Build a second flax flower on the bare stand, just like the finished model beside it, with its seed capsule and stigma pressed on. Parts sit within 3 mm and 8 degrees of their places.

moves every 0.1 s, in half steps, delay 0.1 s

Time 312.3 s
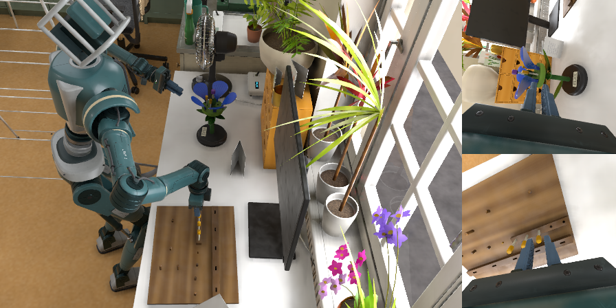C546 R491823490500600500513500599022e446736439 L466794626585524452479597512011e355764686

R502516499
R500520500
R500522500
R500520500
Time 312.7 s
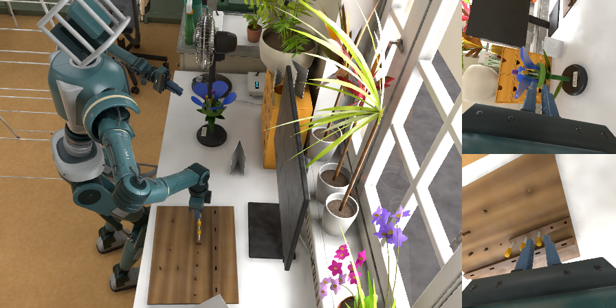C546 R491827490500600500513500599022e447737439 L466794626585524452479597512011e355764686

R499514498
R499508498
R498504501
hold
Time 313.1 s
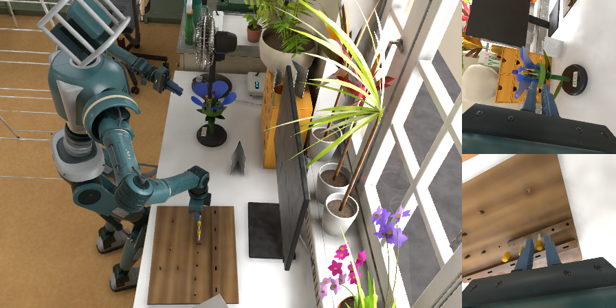C546 R491829489500600500513500599022e449737440 L466794626585524452479597512011e355764686

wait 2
R500500500500500500494
hold
R500500500500500500494
R500500500500500500494
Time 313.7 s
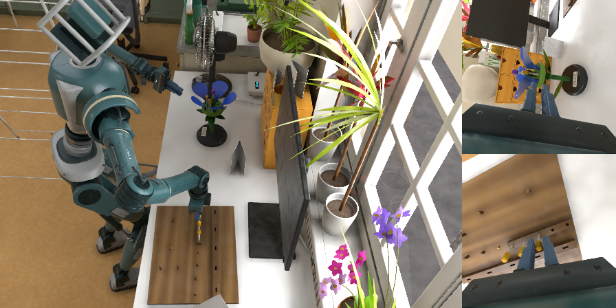C546 R491829490500600500513500599016e449737440 L466794626585524452479597512011e355764686

hold
R500500500500500500497
hold
R500500500500500500497
R500500500500500500497
R500500500500500500497
R500500500500500500497
R500500500500500500497
R500500500500500500497
R500500500500500500497
R500496500500500500497
R500494500500500500497
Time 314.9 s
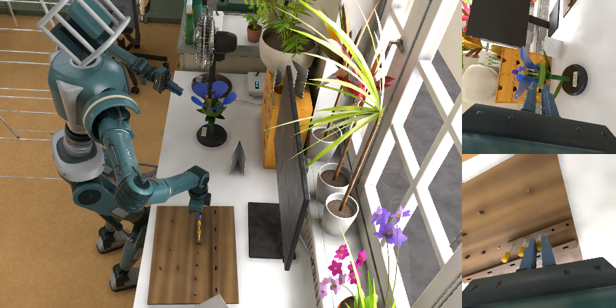C546 R491829490500600500513500599011e449737440 L466794626585524452479597512011e355764686

R500492500500500500497
R502490499500500500497
R502488499500500500497
R500488500500500500497
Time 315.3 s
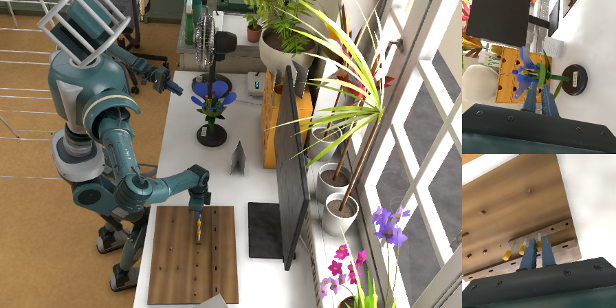C546 R491828489500600500513500599011e448737440 L466794626585524452479597512011e355764686

R498486501500500500497
R498486501500500500497
R500486500500500500497
R500482500500500500497
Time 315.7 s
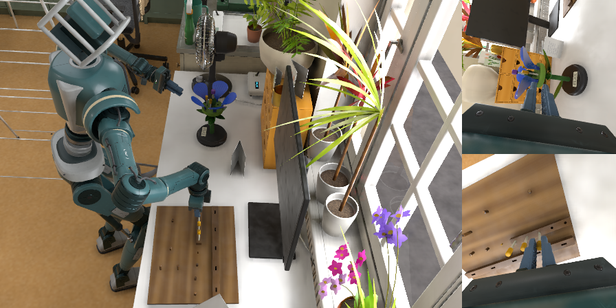C546 R491825489500600500513500599011e447736439 L466794626585524452479597512011e355764686

R502474499500500500497
R502466503500502500497e486504495
R504460512500504500497
R505456526500508500500
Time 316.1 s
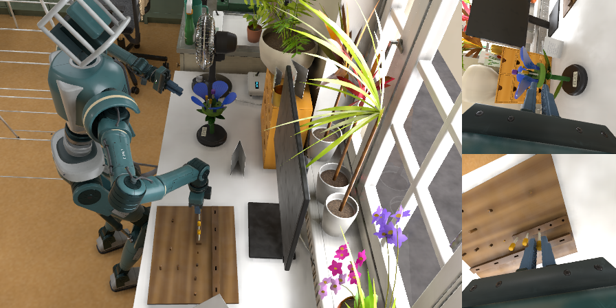C546 R491819490500600500513500599011e444736438 L466794626585524452479597512011e355764687

R506454545498514501500
R511454562498520501500
R514454572500524500500
R513452578500524500500
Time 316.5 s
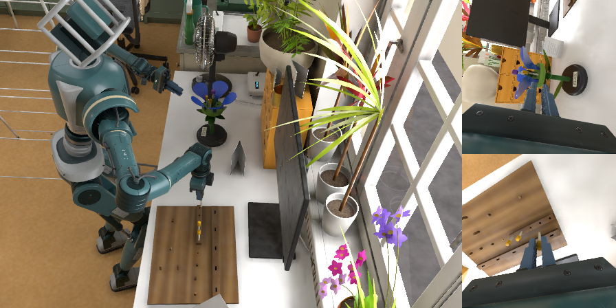C546 R493809499500600500523500597011e450738440 L466794626585524452479597512011e355764687

R511450582500526500500
R511448584500528500500
R512446583500528500500
R509448583501526502500e572490559
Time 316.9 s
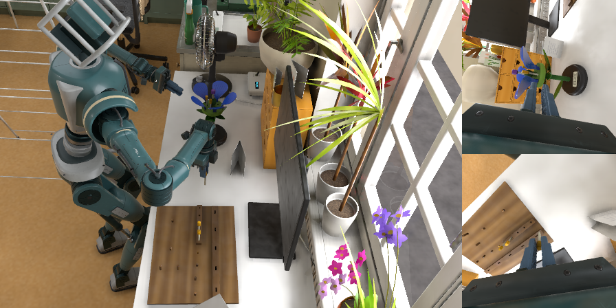C546 R496798517500600499542501591011e466740449 L466794626585524452479597512011e355764687

R505450584501528502500
R502454586500530500497e564484569
R499456586502530499497 Le500506503
R497454587502530499497e553478578
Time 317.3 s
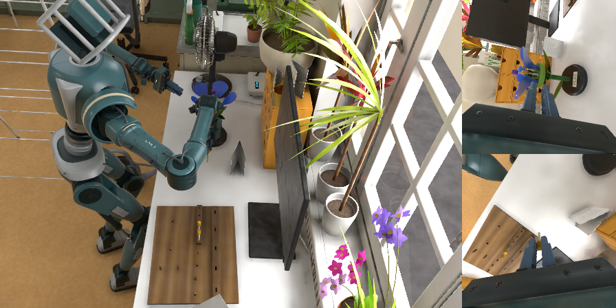C546 R497786535499600499561501579011e482737463 L466794626585524452479597512011e355763686

R496450585500530500497 Le499508506
R497446590500530500497e543462588
R496450588500530500500
R497446587502530499500
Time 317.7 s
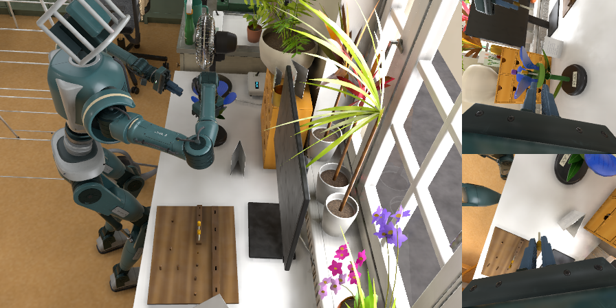C546 R496777552499600500575501566011e493733481 L466794626585524452479597512011e354765686

R495452586500530500500
R494456589500528500497
R495462591502526499497
R499470593502522499497
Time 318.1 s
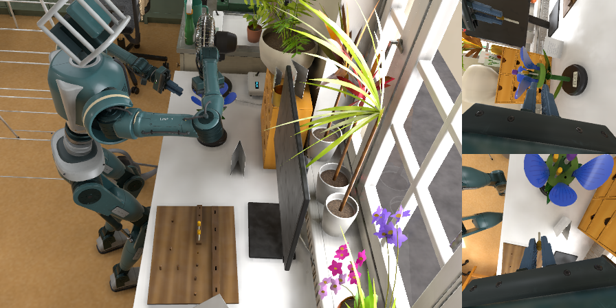C546 R495765574499600499590501545011e498725502 L466794626585524452479597512011e354764686

R505482594502516499497e494478589
R508494594502512499497
R509498596502510499497
R509500598500508500497
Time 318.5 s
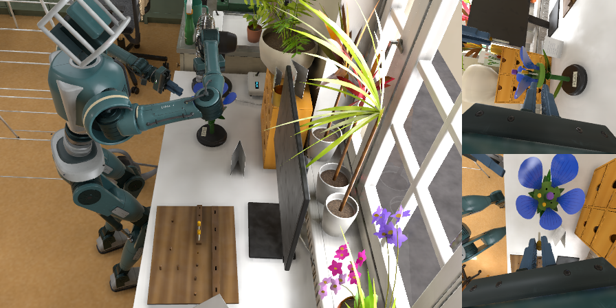C546 R495760594500600500595500532011e497721522 L466794626585524452479597512011e354765686

R507500600500508500497
R505512591502508499500
R509532576503508498500
R510554547502506499497
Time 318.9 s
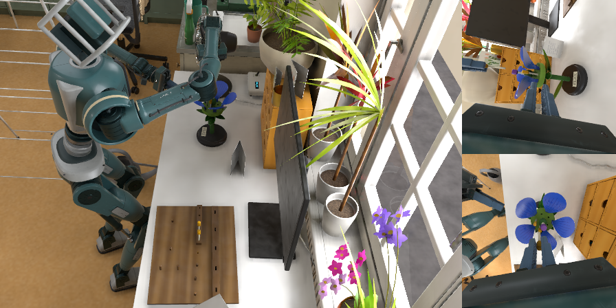C546 R496761615499600499597501525011e491720543 L466794626585524452479597512011e354765686

R508570517502502499497
R506572498502500499497
R505562494502500499497
R504548495500498500497
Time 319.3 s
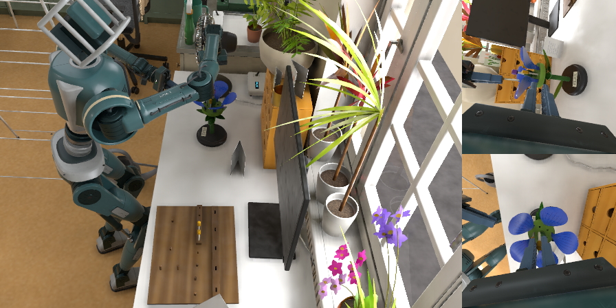C546 R498774621500600500598500522011e490727548 L466794626585524452479597512011e354765686

R502538496500500500497
R500528497
R499518498
R499510498
